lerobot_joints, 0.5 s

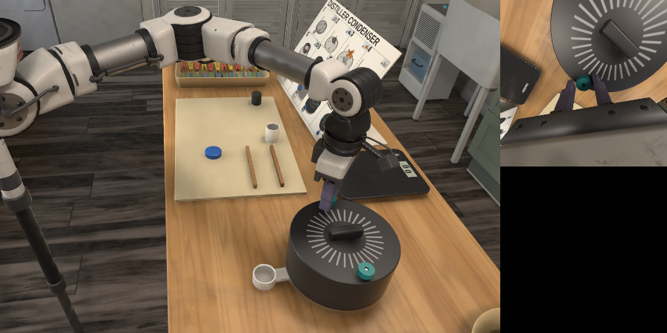R joints -35 96 89 87 84 91 163, 802 -84 111, 0 0 -100, -58 -82 0, 33. Torso joints 688. Base. Camera 560 -615 632, 12 77 -63, 99 -12 5
{"j1.pos": -35.3, "j2.pos": 95.7, "j3.pos": 89.3, "j4.pos": 87.2, "j5.pos": 84.2, "j6.pos": 91.1, "j7.pos": 163.2, "grip.pos": 30, "t1.pos": 688.0, "forward.pos": 0.0, "left.pos": 0.0, "turn_left.pos": 0.0}

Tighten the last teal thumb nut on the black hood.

{"j1.pos": -35.3, "j2.pos": 96.3, "j3.pos": 89.6, "j4.pos": 87.1, "j5.pos": 83.6, "j6.pos": 90.7, "j7.pos": 147.2, "grip.pos": 32, "t1.pos": 688.0, "forward.pos": 0.0, "left.pos": 0.0, "turn_left.pos": 0.0}
